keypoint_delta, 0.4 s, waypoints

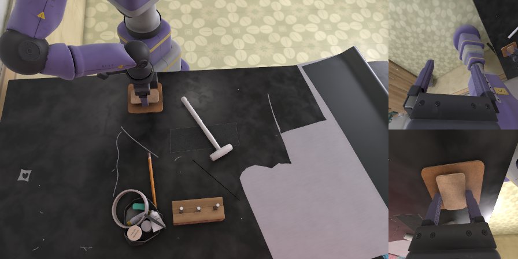R -107 703 414, 0 100 0, -9 0 100, 43. L 276 318 691, 0 100 0, -64 0 -77, 68. Camera 728, 5 92 40, 100 -5 0

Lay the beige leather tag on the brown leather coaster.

R500507502499501505500501496 L500500500
